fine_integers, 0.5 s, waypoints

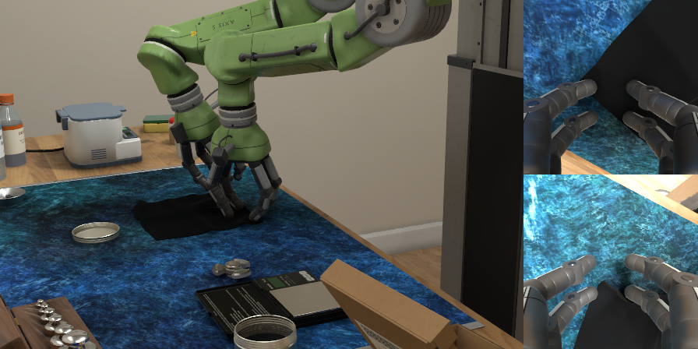R 263 -353 30, -36 1 -93, -40 90 17, 27, tips 18 -22 146, 18 22 147, -18 22 146, -18 -23 146. L 271 -208 18, -8 -9 -99, 71 -71 0, 29, tips 19 23 146, 18 -22 146, -18 -22 147, -18 22 147. Camera 707 982 439, -35 -90 -28, -93 37 -2
26341,-35263,2971,6088,-27123,-1343,2739,1843,-2159,14641,1842,2180,14663,-1842,2247,14635,-1842,-2263,14611,27110,-20828,1790,28522,11834,-1719,2867,1874,2267,14646,1842,-2199,14608,-1842,-2153,14673,-1842,2161,14671

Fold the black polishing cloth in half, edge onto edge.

24851,-37138,3730,4378,-27384,-2099,3494,1843,-2560,14641,1842,2588,14663,-1842,2547,14635,-1842,-2563,14611,27029,-20703,2594,28478,11819,-1838,3552,1874,2567,14646,1842,-2599,14708,-1842,-2552,14673,-1842,2561,14671
